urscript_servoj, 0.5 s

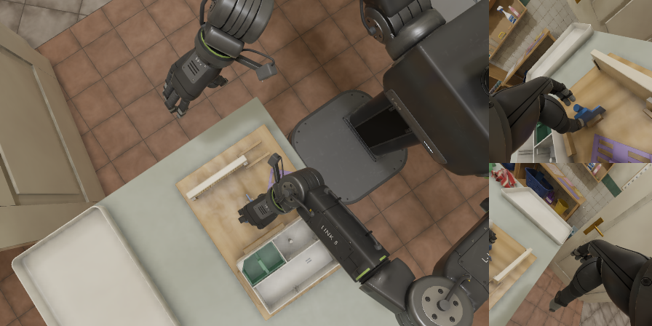R joints -10 127 31 112 106 -61 42, 479 -281 356, 0 0 -100, 100 0 0, 81, tips 13 -10 103, 18 89 104, 3 90 105, -11 90 102, -24 88 86. L joints 104 9 -112 101 61 -71 101, 510 -54 107, -1 0 -100, -100 1 1, 34, tips 13 -16 105, 20 -62 105, 6 -62 105, -8 -34 55, -18 -33 50. Torso joints 686. Base. Camera 517 -92 963, -6 -7 -100, -82 57 0
servoj([-0.1806, 2.2221, 0.5335, 1.9622, 1.8523, -1.0593, 0.7405]) # right
rq_move(0) # right
set_thumb([0.013, -0.010, 0.103]) # right
set_index([0.018, 0.089, 0.104]) # right
set_middle([0.003, 0.090, 0.105]) # right
set_ring([-0.011, 0.090, 0.102]) # right
set_little([-0.024, 0.088, 0.086]) # right
servoj([1.8149, 0.1558, -1.9623, 1.7662, 1.0678, -1.2350, 1.7672]) # left
rq_move(148) # left
set_thumb([0.013, -0.016, 0.105]) # left
set_index([0.020, -0.062, 0.105]) # left
set_middle([0.006, -0.062, 0.105]) # left
set_ring([-0.008, -0.034, 0.055]) # left
set_little([-0.018, -0.033, 0.050]) # left
set_torso([0.686])
set_base([0.000, 0.000, 0.0000])

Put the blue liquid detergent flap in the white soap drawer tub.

servoj([-0.1803, 2.2226, 0.5343, 1.9612, 1.8536, -1.0602, 0.7398]) # right
servoj([1.7709, 0.1337, -2.0150, 1.7470, 1.0022, -1.1927, 1.8111]) # left
rq_move(149) # left
set_index([0.020, -0.063, 0.106]) # left
set_base([0.000, 0.000, -0.0001])
